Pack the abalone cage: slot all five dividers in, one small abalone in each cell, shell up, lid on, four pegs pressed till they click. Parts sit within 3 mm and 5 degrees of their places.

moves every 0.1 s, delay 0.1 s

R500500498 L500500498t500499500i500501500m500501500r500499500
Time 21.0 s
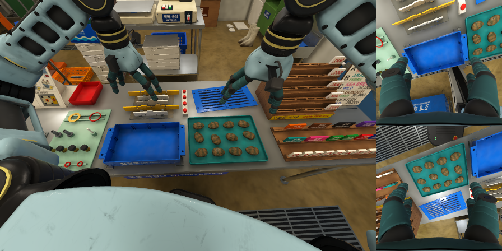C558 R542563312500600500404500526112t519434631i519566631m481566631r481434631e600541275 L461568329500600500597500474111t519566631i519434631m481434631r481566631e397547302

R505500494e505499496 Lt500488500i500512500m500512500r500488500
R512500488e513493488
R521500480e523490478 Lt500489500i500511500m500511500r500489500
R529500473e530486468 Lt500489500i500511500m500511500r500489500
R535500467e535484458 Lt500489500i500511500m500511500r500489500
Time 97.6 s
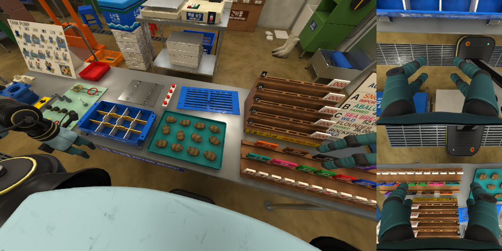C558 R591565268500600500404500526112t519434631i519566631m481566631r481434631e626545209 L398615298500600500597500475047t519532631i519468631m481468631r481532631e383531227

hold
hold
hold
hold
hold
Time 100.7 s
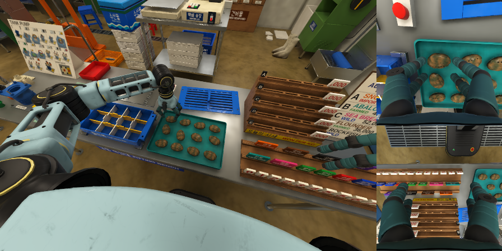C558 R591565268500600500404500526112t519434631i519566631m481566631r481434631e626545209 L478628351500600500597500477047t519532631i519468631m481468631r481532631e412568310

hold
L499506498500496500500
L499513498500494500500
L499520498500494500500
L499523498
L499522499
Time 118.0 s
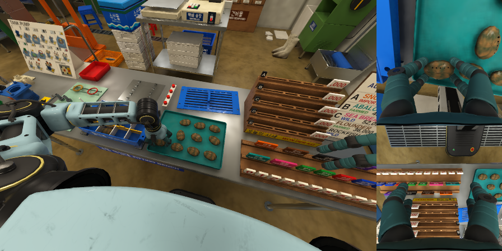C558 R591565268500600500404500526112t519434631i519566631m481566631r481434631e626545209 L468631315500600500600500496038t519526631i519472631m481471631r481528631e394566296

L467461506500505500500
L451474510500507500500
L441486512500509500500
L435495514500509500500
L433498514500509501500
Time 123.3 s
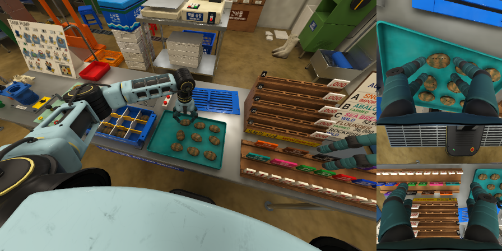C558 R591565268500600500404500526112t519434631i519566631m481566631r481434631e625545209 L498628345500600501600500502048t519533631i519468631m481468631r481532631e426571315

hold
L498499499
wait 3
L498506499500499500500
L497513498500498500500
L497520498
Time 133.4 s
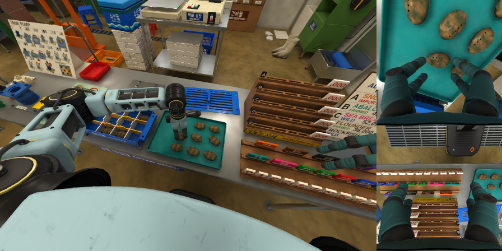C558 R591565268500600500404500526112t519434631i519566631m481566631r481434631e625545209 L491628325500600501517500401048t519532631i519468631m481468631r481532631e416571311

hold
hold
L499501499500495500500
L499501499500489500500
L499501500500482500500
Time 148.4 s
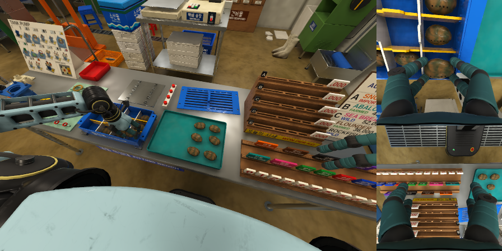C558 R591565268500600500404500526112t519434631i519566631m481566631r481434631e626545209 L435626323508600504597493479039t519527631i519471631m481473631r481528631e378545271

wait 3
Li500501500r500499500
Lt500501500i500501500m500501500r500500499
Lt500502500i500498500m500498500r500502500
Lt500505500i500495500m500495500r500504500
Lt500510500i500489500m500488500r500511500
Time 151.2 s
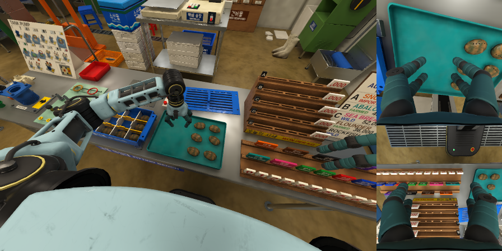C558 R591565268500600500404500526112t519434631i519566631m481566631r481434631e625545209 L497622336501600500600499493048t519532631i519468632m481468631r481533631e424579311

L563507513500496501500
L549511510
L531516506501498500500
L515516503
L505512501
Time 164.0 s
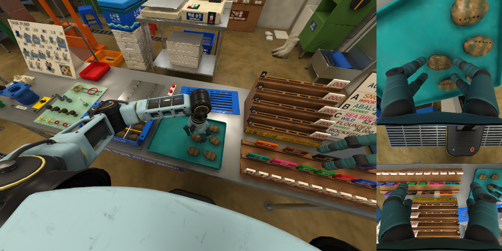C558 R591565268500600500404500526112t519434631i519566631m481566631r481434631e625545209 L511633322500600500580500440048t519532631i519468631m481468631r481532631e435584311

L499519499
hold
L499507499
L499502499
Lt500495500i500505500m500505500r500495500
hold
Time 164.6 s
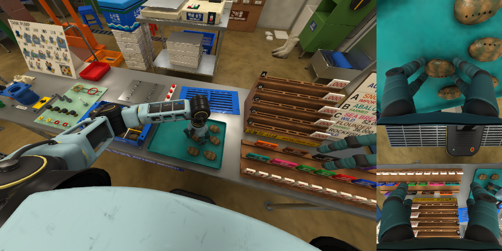C558 R591565268500600500404500526112t519434631i519566631m481566631r481434631e625545209 L511638322500600500580500440047t519532631i519468631m481468631r481532631e435586310

Lt500495500i500505500
Lt499500500i500501500r500495500
Lt500501500m500505500r500495500
Lm500505500r500495500
Lm500501500r500494500
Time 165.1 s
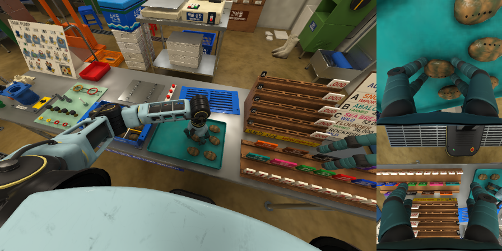C558 R591565268500600500404500526112t519434631i519566631m481566631r481434631e625545209 L511638322500600500580500440042t519529631i519471631m481470632r481530632e435586310

Lr500497500
L499501499t500498500i500503499m500504499r500497499
L499493499r500497499
L499483499
L498468500
L493458501i500503500m500501500
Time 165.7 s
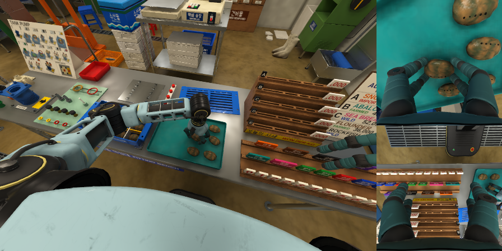C558 R591565268500600500404500526112t519434631i519566631m481566631r481434631e625545209 L511634322500600500580500440040t519528631i519472631m481472631r481529631e435584311

L478456504500498499500
L460463508499495498500
L444476511499493497500
L434488513499492497500
L430495514500492497500
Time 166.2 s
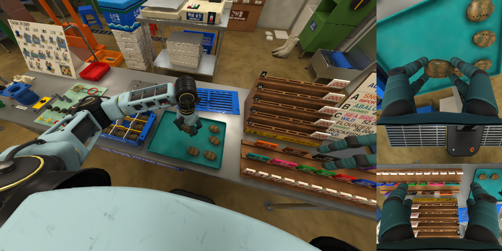C558 R591565268500600500404500526112t519434631i519566631m481566631r481434631e625545209 L496621326504600500584497446040t519528631i519472631m481472631r481529631e419578310

L429498515500491497500
L428500514499491497500
L428500514499491497500
L428500514500491497500
L429500515500491497500
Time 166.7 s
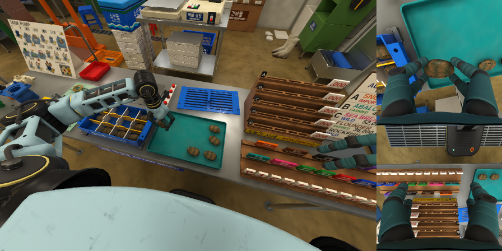C558 R591565268500600500404500526112t519434631i519566631m481566631r481434631e626545209 L467620332509600500590492457040t519528631i519472631m481472631r481529631e394569295

L429500514500491497500
L429500514500491497500
L429499514500491498500
L429499514500492498500
L429499515500491497500
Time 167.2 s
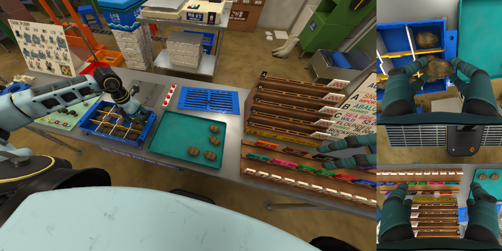C558 R591565268500600500404500526112t519434631i519566631m481566631r481434631e626545209 L438620339514599501594487468040t519528631i519472631m481472631r481529631e381554280

L429500515500491497500
L430500514500491497500
L431501513500492497500
L439505512501492497500
L450510509501493498500
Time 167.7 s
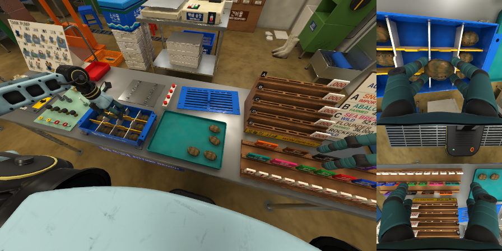C558 R591565268500600500404500526112t519434631i519566631m481566631r481434631e626545209 L410621346519598502596482480040t519528631i519472631m481472631r481529631e379546273

L467516506
L481518502
L492514500
L498508499
hold
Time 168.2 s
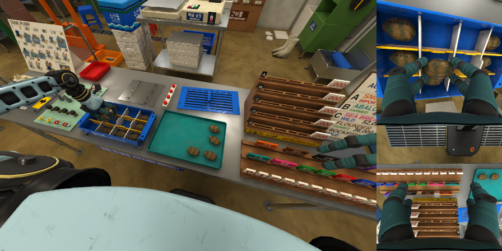C558 R591565268500600500404500526112t519434631i519566631m481566631r481434631e626545209 L401626348520598504597481483040t519528631i519472631m481472631r481529631e379547273

hold
L500500499500500500500
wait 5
L501499498
hold
hold
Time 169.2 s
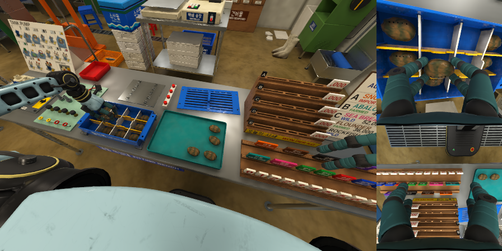C558 R591565268500600500404500526112t519434631i519566631m481566631r481434631e626545209 L402627348519598504597481483040t519528631i519472631m481472631r481529631e379547273

hold
Li500502500
Li500501500r500499500
Lt500501500i500499500m500499500r500501500
Lt500504500i500497500m500496500r500504500
Lt500506500i500495500m500494500r500506500
Lt500516500i500483500m500484500r500516500
Lt500515500m500485500
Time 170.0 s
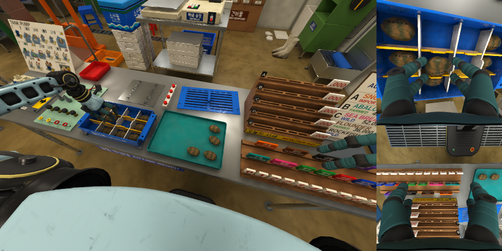C558 R591565268500600500404500526112t519434631i519566631m481566631r481434631e626545209 L402627348520598504597481483046t519532631i519469631m481469631r481531631e379547273

Lr500511500
Li500491500
Lt500501500
L501499498i500499500
L502492498
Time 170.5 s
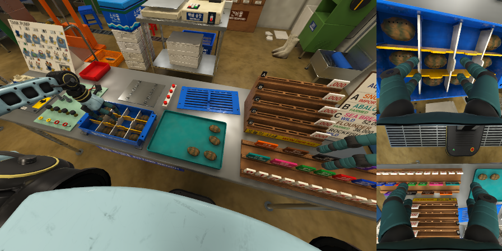C558 R591565268500600500404500526112t519434631i519566631m481566631r481434631e626545209 L402627348520598504597481483076t519546631i519453632m481455631r481546631e379547273

L506485496t500494500i500504500m500506500r500495500
L519482491500501500500t500488500i500511500m500512500r500488500
L534484485500503501500t500488500m500512500
L548490479500504503500t500495500i500511500m500505500r500490500
L558496475500504503500t500496500i500504500m500505500r500495500
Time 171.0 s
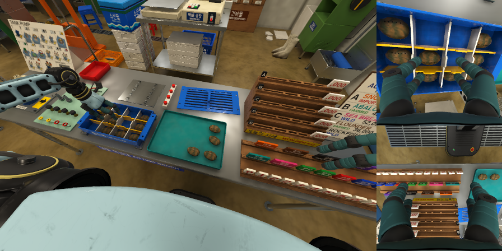C558 R591565268500600500404500526112t519434631i519566631m481566631r481434631e626545209 L409621345519598504597482482056t519535631i519462632m481465631r481536631e379544271

L564500473499504503500t500499500i500500499m500501500r500499500
L566501472499504503500t500497500i500501500m500503500r500498500
L567502472499505503500t500499500m500501500r500499500
L566501472500505503500t500498500i500504500m500503500r500497500
L567501472500505503500t500499500i500502500m500501500r500499500
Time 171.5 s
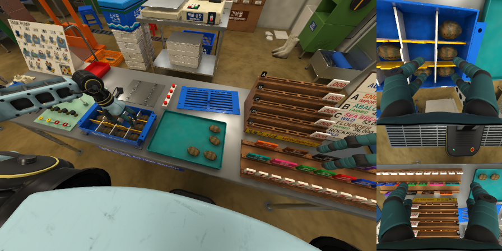C558 R591565268500600500404500526112t519434631i519566631m481566631r481434631e626545209 L435621334513599502596488476050t519532631i519466631m481467631r481532631e380550276

L567501472500504503500
L567501472500504503500r500501500e524544538
L566502472500504503500e533547541
L566501472500505503500e542547543
L566502472500505503500e550546543
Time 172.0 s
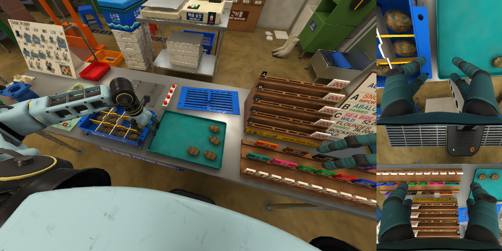C558 R591565268500600500404500526112t519434631i519566631m481566631r481434631e626545209 L462622322508600501595493470048t519532631i519467631m481468631r481532631e390567290

L567501472500505503500
L567501472500505503500
L567501472500505503500
L565502472500504503500e570516533
L560504474500504503500e564503530
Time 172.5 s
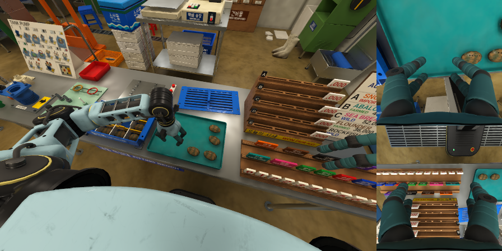C558 R591565268500600500404500526112t519434631i519566631m481566631r481434631e626545209 L490622311503600500593497464048t519532631i519467631m481468631r481532631e416582306

L551508478500504502500e555497523
L534513484e537499513
L519516491
L507513496
hold
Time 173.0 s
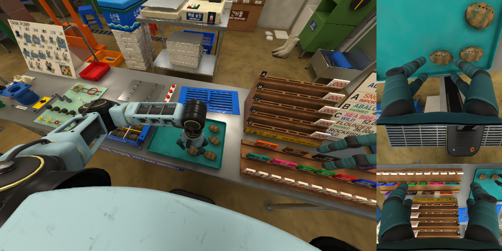C558 R590565268500600500404500526112t519434631i519566631m481566631r481434631e625545209 L506627304500600500592500460048t519532631i519467631m481468631r481532631e431582311

hold
L500501499500500500500
hold
hold
L499500499
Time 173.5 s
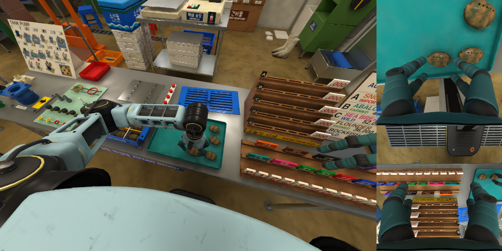C558 R591565268500600500404500526112t519434631i519566631m481566631r481434631e625545209 L507628304500600500592500460048t519532631i519467631m481468631r481532631e431582311

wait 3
L498501500
hold
hold
L499500499
hold
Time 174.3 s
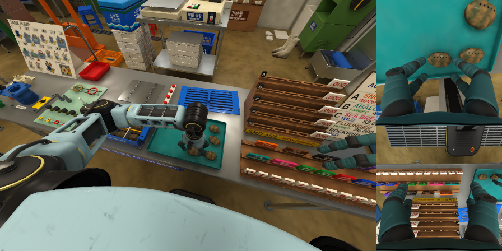C558 R591565268500600500404500526112t519434631i519566631m481566631r481434631e625545209 L506628304500600500592500460048t519532631i519467631m481468631r481532631e431582311

hold
L499506500
L499513501500501500500
L499520501
L499523500
L499522499
L499519499
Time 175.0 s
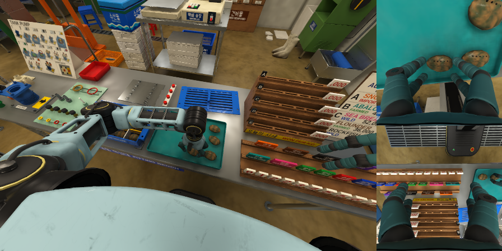C558 R591565268500600500404500526112t519434631i519566631m481566631r481434631e625545209 L506634304500600500591500459048t519532631i519467631m481468631r481532631e430584310

L500512499
hold
hold
Lt500495500i500505500m500505500r500495500
hold
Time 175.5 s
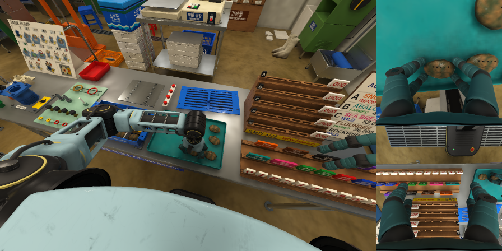C558 R591565268500600500404500526112t519434631i519566631m481566631r481434631e626545209 L506638305500600500591500459048t519531631i519467631m481468631r481532631e430585310

Lt500495500m500505500r500495500
Lt500495500i500506500m500505500r500494500
Lm500500499
Li500506500r500499500
L498500499t500498499i500503499m500504499r500496499
L498493499
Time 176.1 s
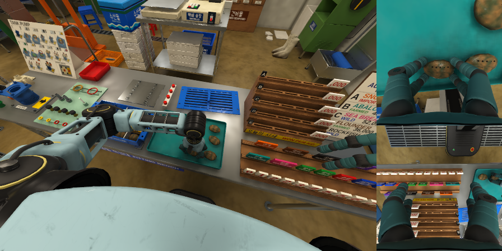C558 R591565268500600500404500526112t519434631i519566631m481566631r481434631e625545209 L507638305500600500591500459039t519526632i519471632m481471631r481528632e430585310

L498482499m500504500
L497466500r500497499
L492455501
L475456506
L457465510500499500500
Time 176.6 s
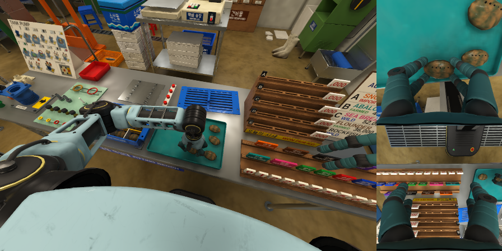C558 R591565268500600500404500526112t519434631i519566631m481566631r481434631e625545209 L505629305500600500591500459039t519526631i519471631m481472631r481528631e429582311

L440479514
L431489516500498500500
L427496517
L426499517500498501500
L426500517
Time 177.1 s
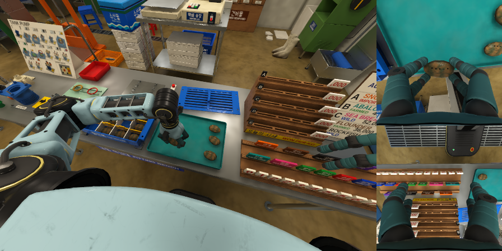C558 R591565268500600500404500526112t519434631i519566631m481566631r481434631e626545209 L481620311501600500592499461038t519526631i519471631m481474631r481527631e401570302

L426500517500498501500
L426500517
L427500517500498501500
L427500517500498501500
L427500517500498501500
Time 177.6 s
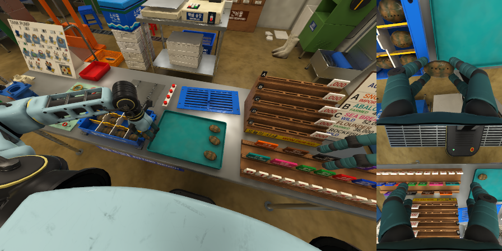C558 R591565268500600500404500526112t519434631i519566631m481566631r481434631e626545209 L451620319501600500593499463038t519526631i519471631m481474631r481527631e382554281

L427500517500498501500
L427499517
L427499517500498501500
L427499517
L427500517501498501500
